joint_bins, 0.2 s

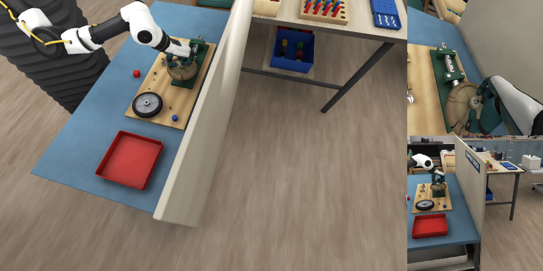R joints 24 34 82 39 -69 -12, 545 -445 102, 0 0 -100, 99 12 0, 21, tips 17 22 106, 17 73 108, 6 43 74, -10 40 66, -21 39 59. Torso joints 380. Base. Camera 465 -1047 647, 12 44 -89, 96 -29 -2

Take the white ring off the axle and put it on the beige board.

128 128 128 128 128 128 51 129 130 128 128 126 128 128 128 128 128 128 128 128 128 128 128 128 128 128
